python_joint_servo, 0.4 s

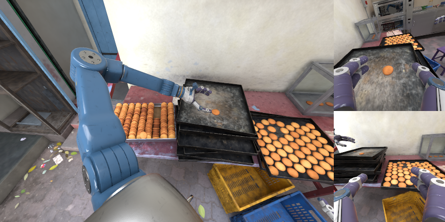R joints 130 49 106 78 -54 -74, 588 -247 971, 63 76 -15, 77 -64 0, 96, tips 0 -59 145, 12 55 146, -12 55 146. L joints 155 67 110 38 -22 -49, 599 300 1022, 69 -63 -35, -72 -66 -22, 96, tips 0 59 146, 12 -54 147, -12 -54 147. Torso joints 705. Camera 128 63 1467, 43 53 -73, 77 -64 -1
right.servo_j([2.268, 0.862, 1.848, 1.358, -0.950, -1.286])
right.gripper.move(0.096)
right.move_thumb(0.000, -0.059, 0.145)
right.move_index(0.012, 0.055, 0.146)
right.move_middle(-0.012, 0.055, 0.146)
left.servo_j([2.712, 1.169, 1.919, 0.670, -0.382, -0.858])
left.gripper.move(0.096)
left.move_thumb(0.000, 0.059, 0.146)
left.move_index(0.012, -0.054, 0.147)
left.move_middle(-0.012, -0.054, 0.147)
torso.move(0.705)

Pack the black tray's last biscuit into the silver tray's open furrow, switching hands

right.servo_j([2.219, 0.416, 1.615, 1.257, -1.050, -1.080])
right.gripper.move(0.069)
right.move_thumb(0.000, -0.047, 0.146)
right.move_index(0.012, 0.037, 0.147)
right.move_middle(-0.012, 0.037, 0.147)
left.servo_j([2.586, 0.571, 1.751, 0.371, -0.444, -0.107])
left.gripper.move(0.068)
left.move_thumb(0.000, 0.047, 0.146)
left.move_index(0.012, -0.036, 0.137)
left.move_middle(-0.012, -0.036, 0.137)
